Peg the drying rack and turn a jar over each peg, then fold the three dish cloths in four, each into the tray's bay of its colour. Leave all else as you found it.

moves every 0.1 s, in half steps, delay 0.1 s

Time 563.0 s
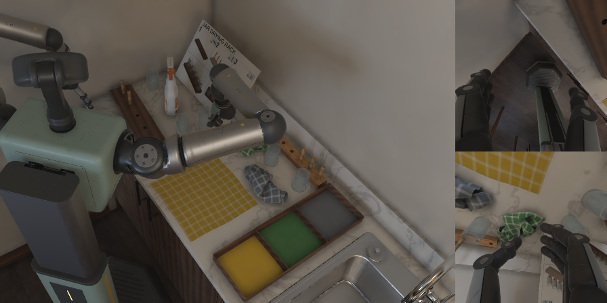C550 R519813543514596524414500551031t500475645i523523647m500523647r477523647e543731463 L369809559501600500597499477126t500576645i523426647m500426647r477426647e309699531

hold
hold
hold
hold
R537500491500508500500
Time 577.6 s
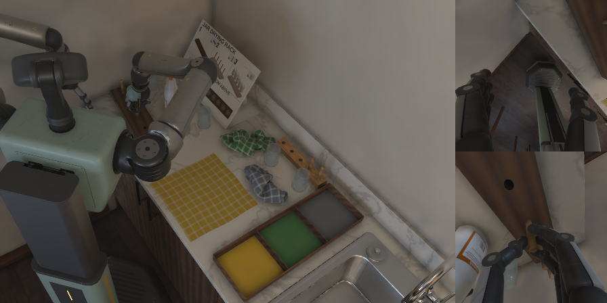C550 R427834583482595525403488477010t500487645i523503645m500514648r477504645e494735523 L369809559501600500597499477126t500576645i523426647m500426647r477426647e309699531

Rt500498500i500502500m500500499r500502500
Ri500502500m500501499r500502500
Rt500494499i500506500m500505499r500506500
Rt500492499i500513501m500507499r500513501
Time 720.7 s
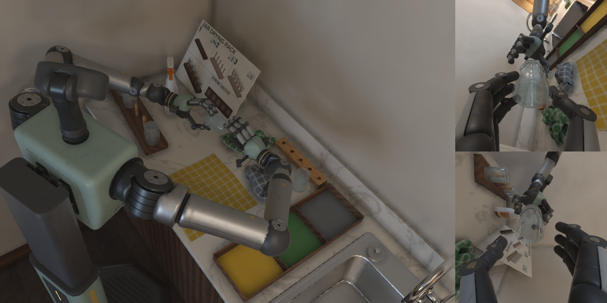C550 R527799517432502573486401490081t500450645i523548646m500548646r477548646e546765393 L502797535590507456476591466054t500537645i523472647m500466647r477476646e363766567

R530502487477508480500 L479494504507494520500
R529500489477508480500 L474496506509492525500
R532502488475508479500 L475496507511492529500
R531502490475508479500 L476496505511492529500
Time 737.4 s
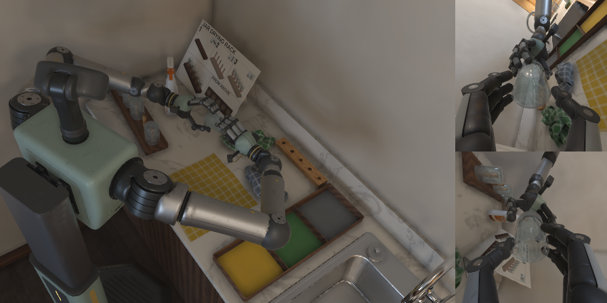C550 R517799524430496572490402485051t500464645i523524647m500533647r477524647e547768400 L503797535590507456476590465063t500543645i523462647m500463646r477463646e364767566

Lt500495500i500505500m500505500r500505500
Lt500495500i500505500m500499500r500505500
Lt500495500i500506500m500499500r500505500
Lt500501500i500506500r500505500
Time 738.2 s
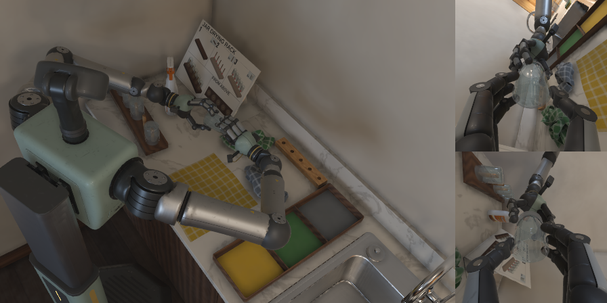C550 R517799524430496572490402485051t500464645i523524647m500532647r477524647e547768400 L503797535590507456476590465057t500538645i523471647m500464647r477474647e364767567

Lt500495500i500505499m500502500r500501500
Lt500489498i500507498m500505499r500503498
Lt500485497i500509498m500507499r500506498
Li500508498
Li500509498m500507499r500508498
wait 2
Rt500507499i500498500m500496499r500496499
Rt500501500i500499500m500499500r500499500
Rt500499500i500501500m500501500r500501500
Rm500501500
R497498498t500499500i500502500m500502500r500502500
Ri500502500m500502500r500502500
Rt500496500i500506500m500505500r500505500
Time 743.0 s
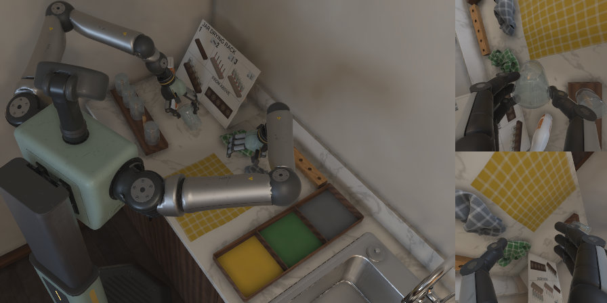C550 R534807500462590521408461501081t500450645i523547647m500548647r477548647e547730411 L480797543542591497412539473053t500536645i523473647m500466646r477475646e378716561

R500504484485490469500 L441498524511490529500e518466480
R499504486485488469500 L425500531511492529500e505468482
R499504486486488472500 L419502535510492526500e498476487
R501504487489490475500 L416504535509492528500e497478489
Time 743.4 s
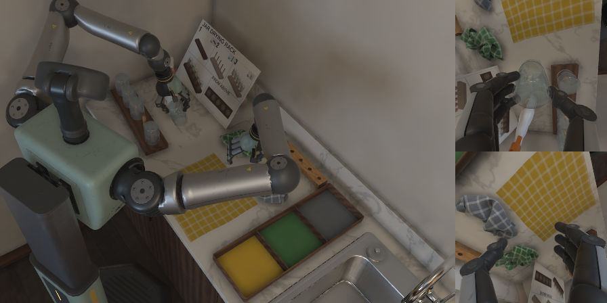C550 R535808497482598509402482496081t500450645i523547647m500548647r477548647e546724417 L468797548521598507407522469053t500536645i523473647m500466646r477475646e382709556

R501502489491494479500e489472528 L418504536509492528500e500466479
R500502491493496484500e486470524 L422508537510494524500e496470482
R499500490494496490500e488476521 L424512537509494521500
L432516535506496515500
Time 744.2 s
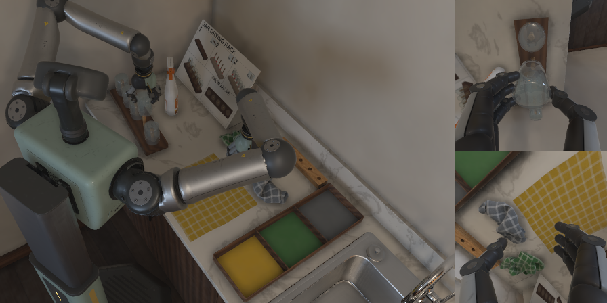C550 R536809494499600500401499490081t500450645i523547647m500548647r477548647e543717423 L437804564494599516407500463053t500536645i523473647m500466646r477475646e372705555

hold
hold
hold
L498498499
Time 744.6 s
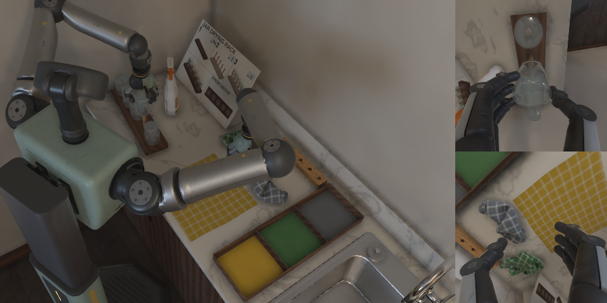C550 R536809494499600500401499490081t500450645i523547647m500548647r477548647e543717423 L436804564494598516407500463053t500536645i523473647m500466646r477475646e372705556

hold
L498504499
L498512499
L497520501
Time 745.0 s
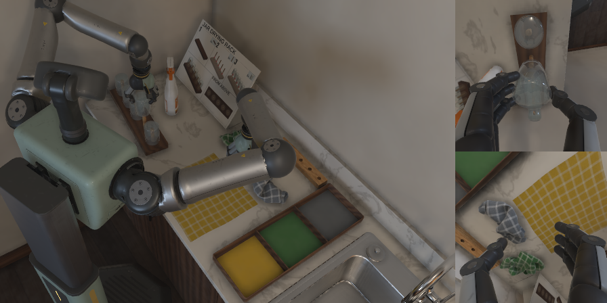C550 R536809494499600500401499490081t500450645i523547647m500548647r477548647e543717423 L436805565494598516407500463053t500536645i523473647m500466646r477475646e372706556

L497526501
L497532501
L497540501e517518507
L497544501
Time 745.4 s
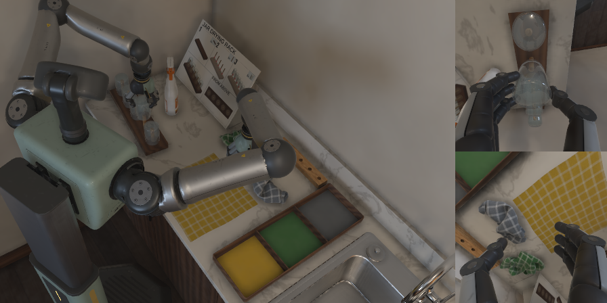C550 R536809494499600500401499490081t500450645i523547647m500548647r477548647e543717423 L436812565494598516407500463053t500536645i523473647m500466646r477475646e374709558

L498542499500500500500
L497538498
L497536498
L497532496
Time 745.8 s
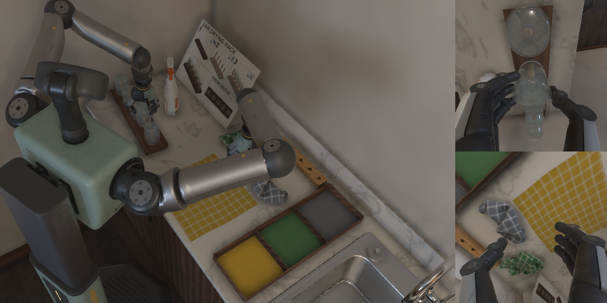C550 R536809494499600500401499490081t500450645i523547647m500548647r477548647e543717423 L436823565493598516407500463053t500536645i523473647m500466646r477475646e377715560

L499526497
L498520499
L498512499
L497508498
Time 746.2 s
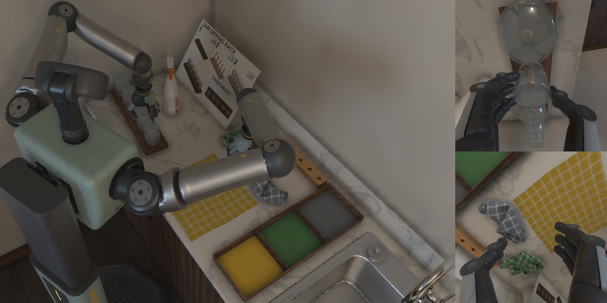C550 R536809494499600500401499490081t500450645i523547647m500548647r477548647e543717423 L436827565493598516407500463053t500536645i523473647m500466646r477475646e378718561

L497504498
hold
L498500499
hold
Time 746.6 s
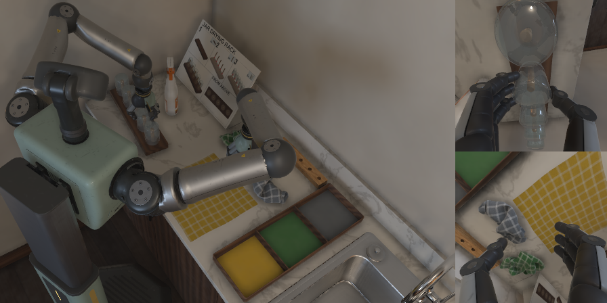C550 R536809494499600500401499490081t500450645i523547647m500548647r477548647e543717423 L436829565493598516407500463053t500536645i523473647m500466646r477475646e378719561

R498500499
hold
R498498499 Lt500493499i500504499m500503499r500503499
Lt500499500i500501500m500501500r500501500
Lt500501500i500499500m500499500r500499500
Li500499500m500499500
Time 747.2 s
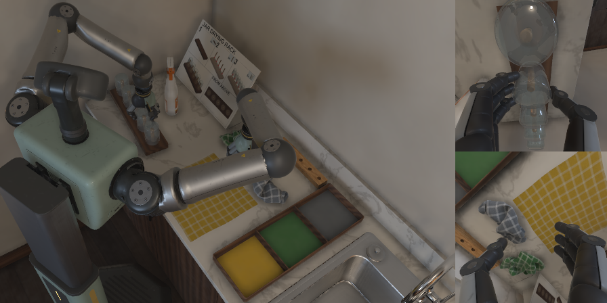C550 R536809494499600500401499490081t500450645i523547647m500548647r477548647e543717423 L436829565493598516407500463055t500538645i523472647m500466646r477475646e378719561

Lt500501500i500499500m500499500r500499500
Li500498500m500498500r500498500
Lt500505500i500495500m500495500r500494500
Lt500509500i500488500m500492500r500487500
Lt500512500i500485500m500489500r500483500
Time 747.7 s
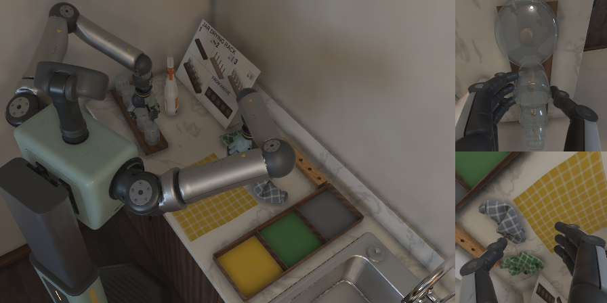C550 R536809494499600500401499490081t500450645i523547647m500548647r477548647e543717423 L436829565493598516407500463059t500540645i523470647m500463646r477472646e379719561

Lt500511500i500485500m500489500r500484500
Lt500506500m500493500r500489500
Lt500502500m500497500
Lt500499500m500500501
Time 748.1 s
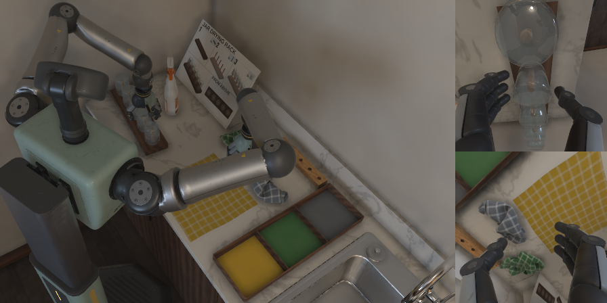C550 R536809494499600500401499490081t500450645i523547647m500548647r477548647e543717423 L436829565493598516407500463081t500551645i523454647m500452646r477455647e379719561

Lm500501500
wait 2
L498486499
L498470499e498480492
L497456498e494472490
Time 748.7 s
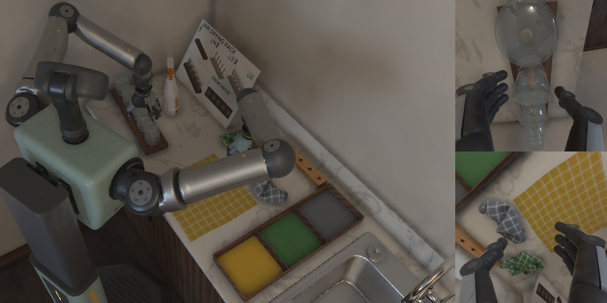C550 R536809494499600500401499490081t500450645i523547647m500548647r477548647e543717423 L436828565493598516407500463080t500550645i523452647m500452646r477452647e378718561

L497446498e491470488
L497442498
L498442499
L498450499
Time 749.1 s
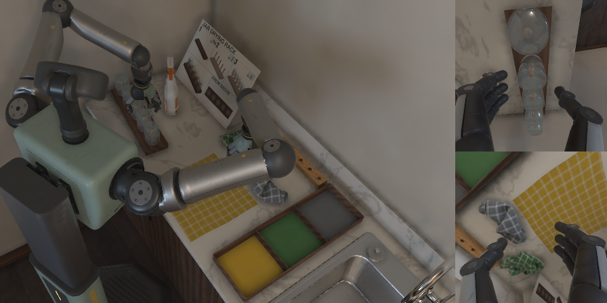C550 R536809494499600500401499490081t500450645i523547647m500548647r477548647e543717423 L436817565494598516407500463080t500550645i523452647m500452646r477452647e375711559

L498460499
L498468499
L498476499
L498488499
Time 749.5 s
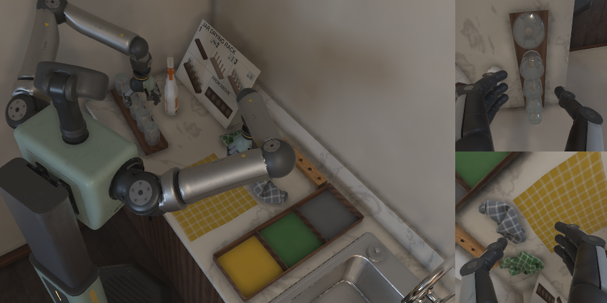C550 R536809494499600500401499490081t500450645i523547647m500548647r477548647e543717423 L436808565494598516407500463080t500550645i523452647m500452646r477452647e373707557

hold
hold
B500500499
B496499490
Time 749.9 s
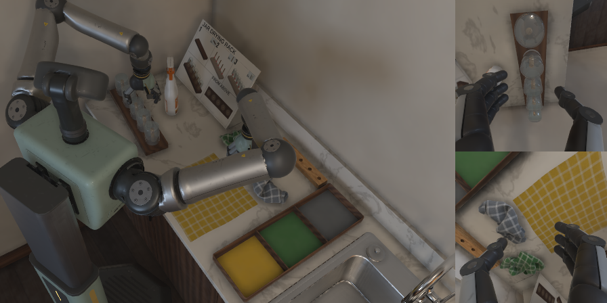C550 R536809494499600500401499490081t500450645i523547647m500548647r477548647e543717423 L436806565494598516407500463080t500550645i523452647m500452646r477452647e373706556

B488496475
B480494459
B475492446
B471491437
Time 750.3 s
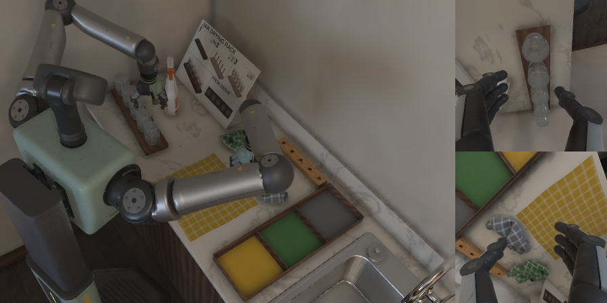C550 R539809477500600500400500499081t500450645i523547647m500548647r477548647e540717409 L446807557495599516404500471080t500550645i523452647m500452646r477452647e379706554

B470491436
B472491439
B477493449
R498498508498500499500 B483495462
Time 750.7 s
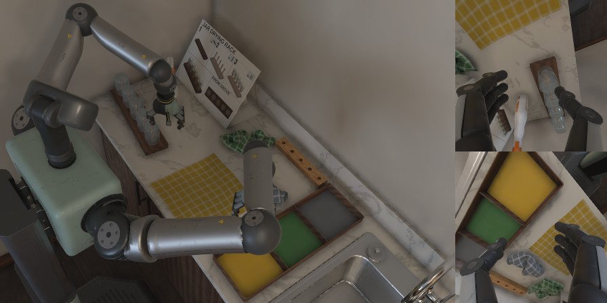C550 R540809436499600501402499518081t500450645i523547647m500548647r477548647e529717371 L464806533498598518401500490080t500550645i523452647m500452646r477452647e398706544

B491497479
hold
hold
hold
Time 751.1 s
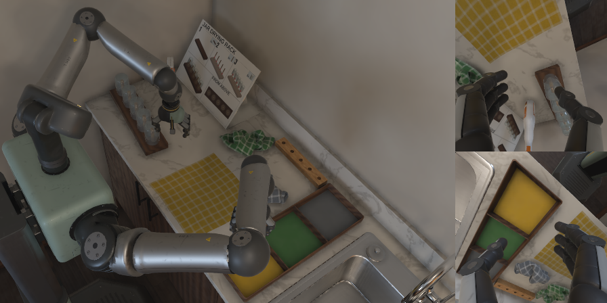C550 R539809426500600500403500523081t500450645i523547647m500548647r477548647e522717358 L468806527499598518400500495080t500550645i523452647m500452646r477452647e406707539

hold
hold
R496500503t500502500i500499500m500499500r500499500 L500502496500506500500t500498500i500501500m500502500r500502500
R498508515t500506500i500496500m500495500r500496500 L509508500499514502500t500495500i500504500m500506500r500505500
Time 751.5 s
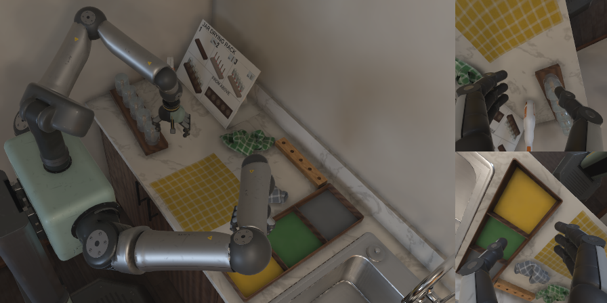C550 R539809427500600500403500523081t500450645i523547647m500548647r477548647e522717358 L468806527499598517400500496080t500550645i523452647m500452646r477452647e405706539

R500514528t500509500i500492500m500492500r500492500 L516516504499524502500t500491500i500508500m500509500r500509500
R502518533500498500500t500511500i500489500m500489500r500489500 L522520506496530503500t500489500i500511500m500511500r500511500
R501518535t500509500i500489500m500488500r500488500 L523520504496530503500t500491500i500512500m500512500r500512500
R499516534t500507500i500488500m500488500r500488500 L521518500497532501500t500492500i500512500m500512500r500512500
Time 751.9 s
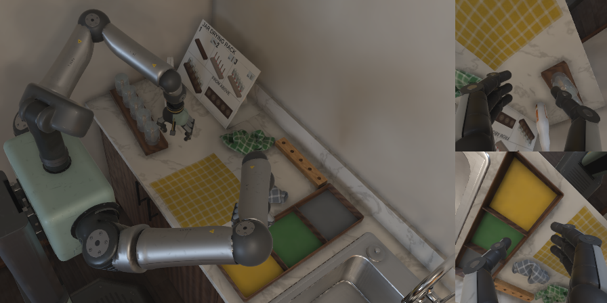C550 R540813433500600500402500522064t500458645i523539647m500540647r477540647e524718363 L473810528500599516401498515062t500542645i523461647m500462646r477462647e408708539

R498516531500498500500t500508500i500488500m500488500r500489500 L519518499497532501500t500491500i500512500m500512500r500512500
R498516531t500510500i500489500m500488500r500489500 L520518502499532502500t500489500i500511500m500510500r500510500e523508492
R500518532t500512500i500494500m500494500r500494500 L522520501498532503500t500488500i500506500m500505500r500505500e524508490
R502518533t500504500i500499500m500499500r500498500 L524520502496532503500t500499500i500501500m500501500r500501500
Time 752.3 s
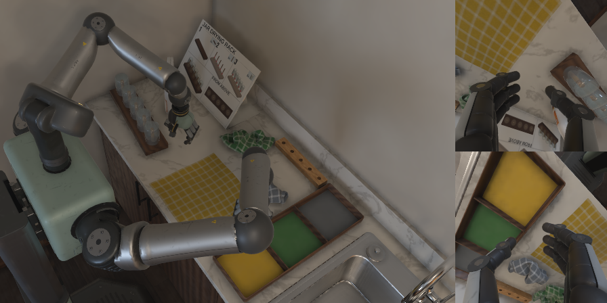C550 R540817440499600500402500521041t500467645i523526647m500526647r477527647e525719371 L478815528502599514408497538040t500532645i523474647m500475646r477474647e412710538

R502518533501498498500t500504499i500496499m500497499r500496499 L524520502497532501500t500496499i500504499m500503500r500503500e520524502
R499516534i500498500m500498500r500498500 L521520503499532502500t500498500i500502500m500501500r500501500e520530505
R499516534t500503499m500499499 L520520502499532502500t500498500i500501500
R499516534500498500500t500507498i500497499m500497499r500497499 L521520500496532503500t500494498i500503499m500502499r500503499
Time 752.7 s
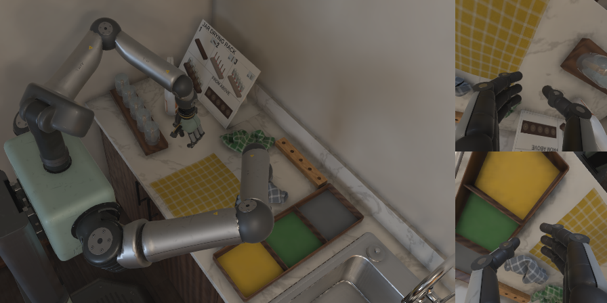C550 R541821448500600500402500520034t500472645i523523647m500524647r477523647e526721379 L483819529503599512420496559033t500528645i523477647m500477646r477476647e416714538

R500518532t500511497i500495498m500495498r500495498 L522520501496532503500t500499500i500501500m500500501r500501500
R500518532t500500501i500501500m500500501r500500499 L524520502497532501500t500499500m500501500e523524497
R500518532t500498501i500501500m500501501r500501500 L522518501497532501500t500496500i500502500m500502500r500502500e521530500
R500516532501498498500t500497502i500503501r500503501 L521518503499530502500t500500501i500499500m500499500r500499500e524526495
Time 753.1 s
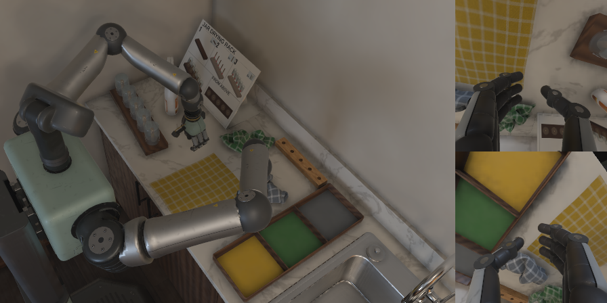C550 R541826455500600500402500520026t500478644i523521646m500521646r477521645e526724387 L489824529504600508437496577031t500526644i523478647m500477647r477477646e420718537

R500518532 L521520503498532503500t500499500m500499500r500499500
R500518532 L521520500496532503500
R500518532502498501500 L523518499497532501500e524524490
R502516533 L522518501499532502500e525530491
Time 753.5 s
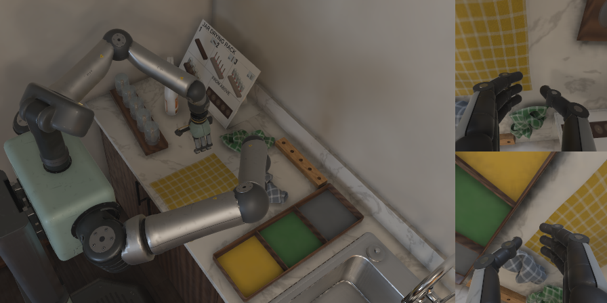C550 R542830464500600500402500518029t500476645i523523646m500522646r477523646e525728397 L495829530503600505460496592030t500524645i523477647m500477647r477477646e426724536

R502516533 L522520501498530503500e527528488
R499518534 L522520501496532503500
R500518532501498498500 L522520501497532501500e527526485
R500516532 L522518501499530502500e528530483
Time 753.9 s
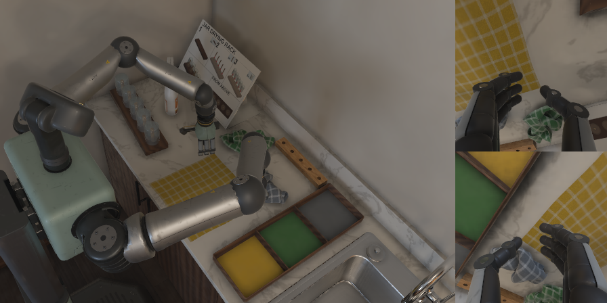C550 R543834470500600500402500518029t500476645i523523647m500522646r477523646e524730403 L500833530502600503481498598030t500524644i523477647m500477647r477477646e430727534

R500516532500498500500 L522518501499532502500e530528480
R501516531 L520518502499532502500e526530482
R500514528 L518516501497526501500e526532482
R499512522 L514514499497522501500e524526481
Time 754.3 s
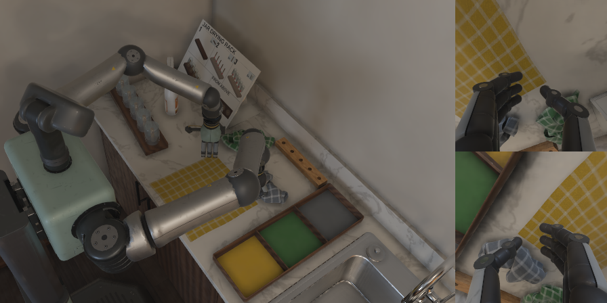C550 R543838477499600500401499516029t500476645i523523647m500522646r477523646e521734412 L505838531501600501504499600030t500524644i523477647m500477647r477477646e435733531

R498508515501498498500 L512508500499516502500
R500504509 L507504499500510500500
R498502503 L502502497500506500500
hold
